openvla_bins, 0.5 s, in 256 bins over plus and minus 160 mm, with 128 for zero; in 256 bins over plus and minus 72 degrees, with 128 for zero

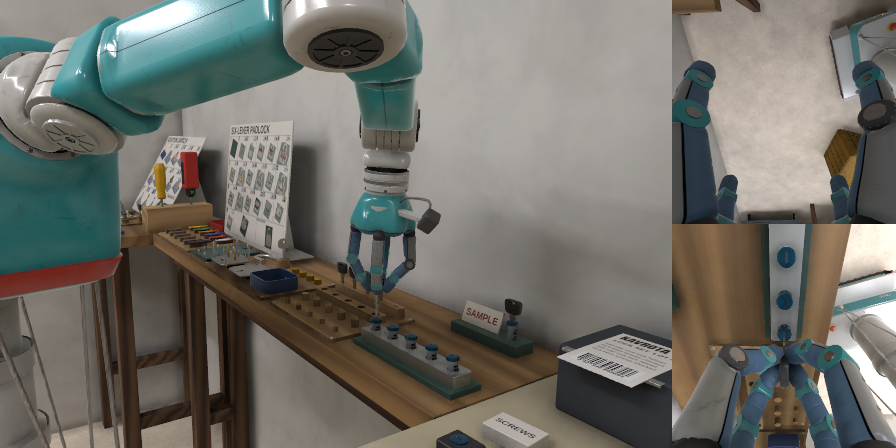R 58 81 748, -5 97 23, -98 -9 19, 8, tips 0 -10 122, 11 0 122, 0 11 123, -10 0 123. L -712 -164 1263, 0 98 18, 96 5 -26, 126, tips 0 73 123, 73 0 123, 0 -73 123, -73 0 123. Base. Camera 294, 0 -98 -18

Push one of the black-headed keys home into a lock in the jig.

128 137 130 128 129 128 0 128 128 128 128 128 128 128 128 128 128 128 128 128 128 128 128 128 128 255 128 128 128 128 128 128 128 128 128 128 128 128 128 128 128
